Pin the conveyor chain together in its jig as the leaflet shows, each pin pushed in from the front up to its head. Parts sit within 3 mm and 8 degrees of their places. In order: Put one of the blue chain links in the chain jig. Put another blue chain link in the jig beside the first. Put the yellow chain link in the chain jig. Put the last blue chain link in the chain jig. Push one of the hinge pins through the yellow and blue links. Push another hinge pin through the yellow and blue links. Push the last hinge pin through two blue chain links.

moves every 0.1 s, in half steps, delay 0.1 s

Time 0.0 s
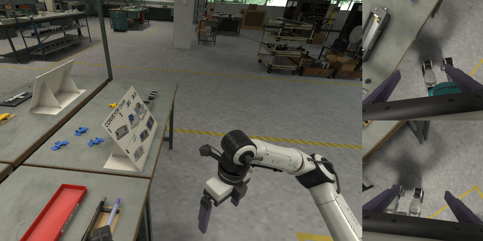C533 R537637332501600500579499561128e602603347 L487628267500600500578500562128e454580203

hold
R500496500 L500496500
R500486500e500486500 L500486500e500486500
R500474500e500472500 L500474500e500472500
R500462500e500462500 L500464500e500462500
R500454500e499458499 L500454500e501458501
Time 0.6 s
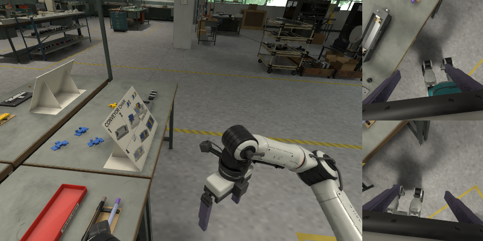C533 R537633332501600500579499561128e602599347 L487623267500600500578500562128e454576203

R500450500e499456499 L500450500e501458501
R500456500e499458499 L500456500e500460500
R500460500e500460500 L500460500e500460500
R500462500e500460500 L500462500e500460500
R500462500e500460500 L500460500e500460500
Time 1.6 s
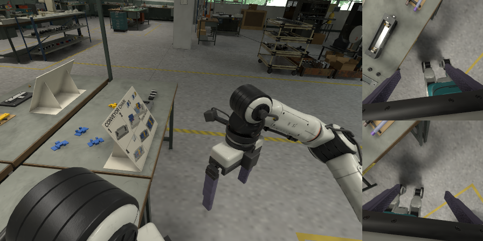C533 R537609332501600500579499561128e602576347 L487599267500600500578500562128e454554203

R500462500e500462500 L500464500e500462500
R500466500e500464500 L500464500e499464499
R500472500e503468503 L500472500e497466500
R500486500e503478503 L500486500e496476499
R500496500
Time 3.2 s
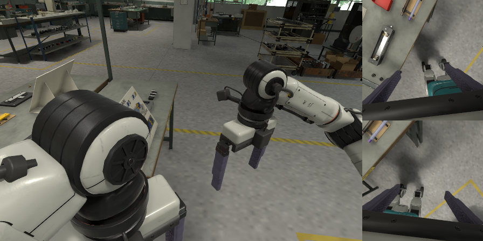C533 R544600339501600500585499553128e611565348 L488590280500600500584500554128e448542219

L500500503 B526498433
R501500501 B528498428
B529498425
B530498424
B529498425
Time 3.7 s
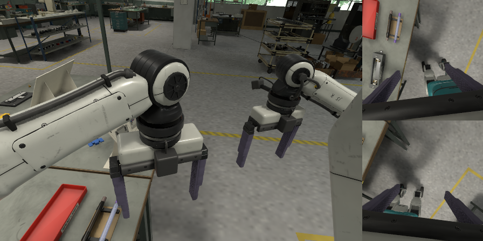C533 R567600355501600500596499528128e634565346 L498590313500600500595500530128e443542264

B528498428
B526498432
B524499438
B521499446
R499500499 B518499455
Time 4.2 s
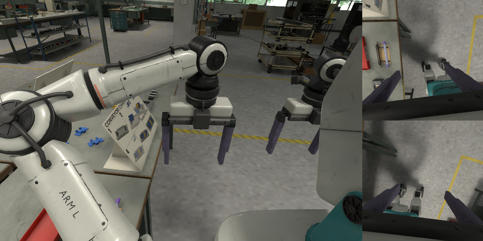C533 R594600364501600500600499502128e656565338 L516590343499600500600501503128e450542310

B514499465
B509500476
B505500488
R496498499 L497500497 B503500497
B505500500
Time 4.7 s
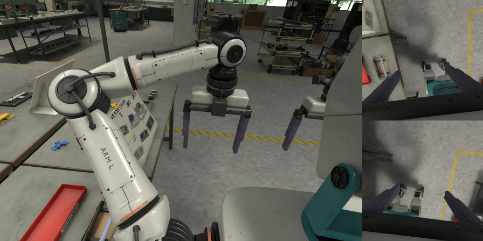C533 R607600366500600499599499490128e665565332 L526590354499600500600501491128e458542330

B511500500
B518500500
L500500503 B525500500
B531500499
B536500499
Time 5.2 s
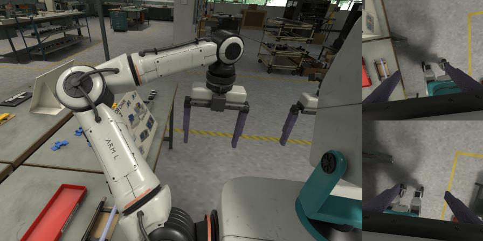C533 R607600374501600500599499490128e665565340 L527590361500600500600500491128e458542337

B541500500
B546500500
B550500499
B554500499
B558500500
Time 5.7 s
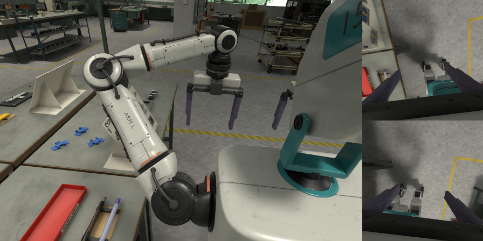C533 R610600397501600500599499489128e668565364 L529590385500600500600500491128e460542361

B562500500
B565500499
B567500499
B568500499
B570500500
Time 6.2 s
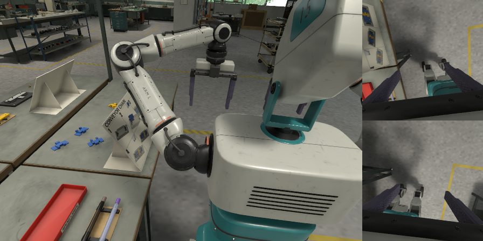C533 R613600432501600499599499489128e671565398 L533590420500600500600500491128e464542396

B571500500
B571500499
B571500499
B571500499
B569500499
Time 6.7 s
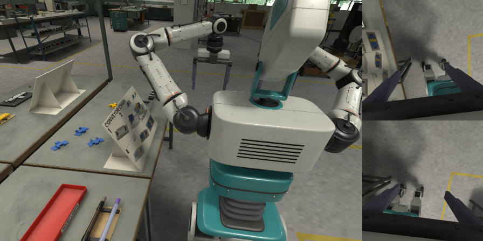C533 R618600471501600499599499489128e676565437 L537590459500600500600500491128e468542436

B567500500
B565500500
B562500499
B559500499
B555500500
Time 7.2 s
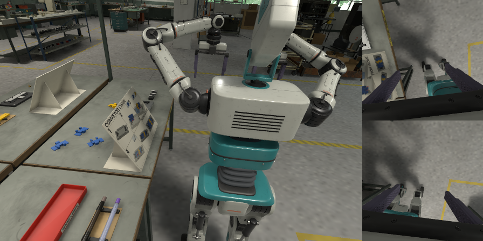C533 R622600508501600499599499489128e680565474 L541590496500600500600500490128e472542473

B551500500
B546500499
B541500499
B536500500
B530500500
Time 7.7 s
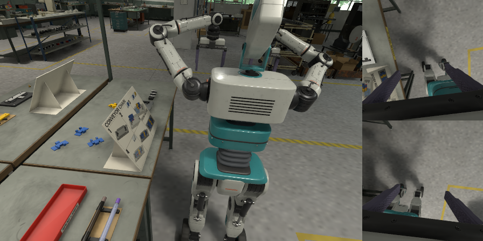C533 R625600536501600499599499489128e683565501 L544590524500600500600500490128e475542500

B525500500
B519500500
B513500500
B506500500
B502500501
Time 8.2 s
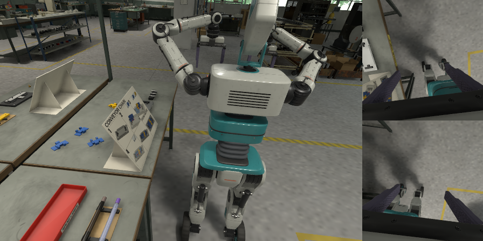C533 R626600548501600499599499489128e684565514 L546590537500600500600500490128e477542513

B502500506
L500500500 B505500514
B509500522
B512500528
B514500535
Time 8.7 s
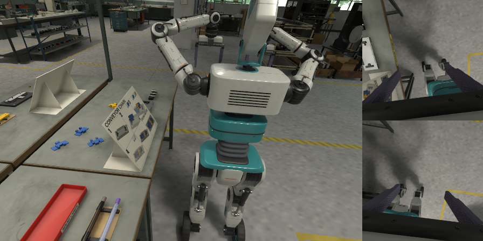C533 R623600552501600500600499493128e682565520 L543590537500600500600500494128e475542511

R499500501 L499500499 B516501541
B518501548
B521501553
L499500501 B523501559
B525501563
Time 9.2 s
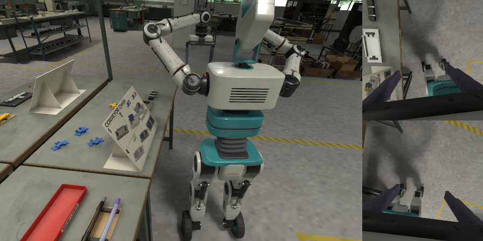C533 R605600568501600500600499509128e668565546 L528590539500600500599500511128e466542503

B526502568
R497500500 B527502572
B528502575
L499500499 B530502577
B531502579
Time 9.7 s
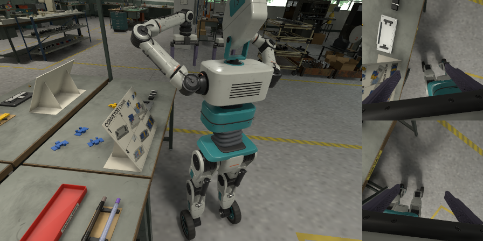C533 R572600586501600500593499536128e639565582 L506590538500600500593500537128e455542486

B531502581
B531503582
B531503582
B531502581
B531502580
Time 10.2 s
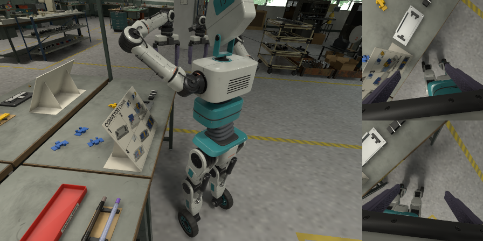C533 R529600594501600500578499563128e594565611 L481590528500600500577500564128e449542463

B530502578
B529502575
B528502572
B527502569
B525502565
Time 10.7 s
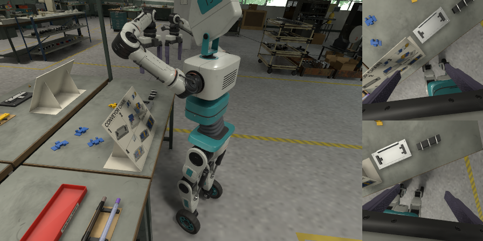C533 R488600590501600500556499583128e545565625 L461590513500600500554500584128e450542441

B523501560
B520501554
R503500500 L501500501 B518501549
B517501543
B514500537
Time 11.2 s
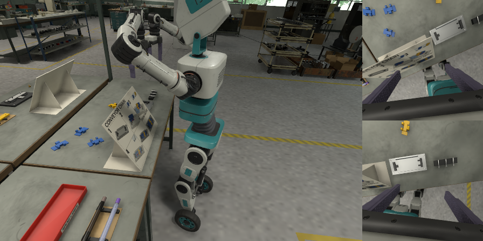C533 R459600578501600501536499593128e506565626 L450590498500600500534500594128e456542425

R500500503 B511500530
B509500523
B506500515
L500500503 B503500508
R501500501
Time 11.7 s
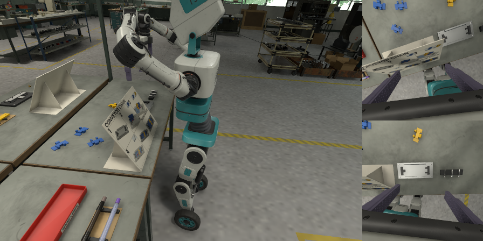C533 R446600571501600501526499597128e488565623 L446590490500600500524500597128e459542418

hold
hold
L499500499
hold
hold
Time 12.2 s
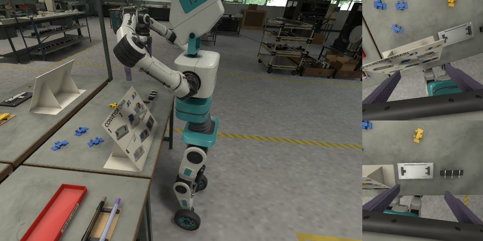C533 R446600571501600501525499597128e488565623 L446590490500600500524500597128e459542418

hold
B504500500
B515500500
B528500500
B535500500
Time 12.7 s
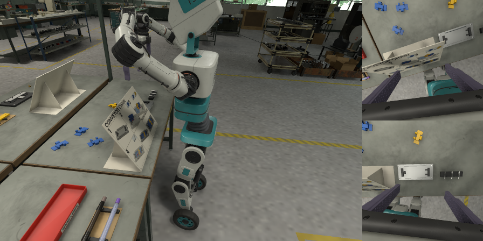C533 R442600572500600501525499597128e485565624 L443590490499600500524500597128e457542419

B531500500
B517500500
hold
hold
hold
